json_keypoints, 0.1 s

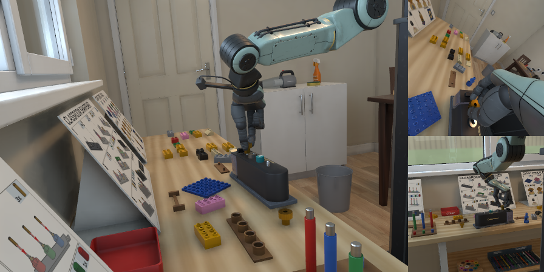R 488 -166 116, 0 0 -100, -68 -73 0, 16, tips 21 39 148, 31 74 149, 8 76 149, -13 50 69. Base. Camera 955 542 325, -42 -88 -21, -89 45 -9
{"arm": {"points": [488.8, -166.3, 235.6, 500.7, -152.5, 115.6, 475.9, -179.2, 115.6], "thumb": [20.9, 39.5, 148.2], "index": [31.4, 74.3, 149.3], "middle": [7.9, 75.6, 149.2], "ring": [-13.3, 50.3, 68.8]}, "base": [0.0, 0.0, 0.000]}

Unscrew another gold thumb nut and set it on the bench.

{"arm": {"points": [488.2, -166.7, 236.5, 492.8, -156.9, 116.5, 482.5, -175.9, 116.5], "thumb": [23.6, 73.0, 133.9], "index": [28.7, 59.0, 144.0], "middle": [7.3, 59.2, 142.1], "ring": [-13.3, 52.3, 66.8]}}
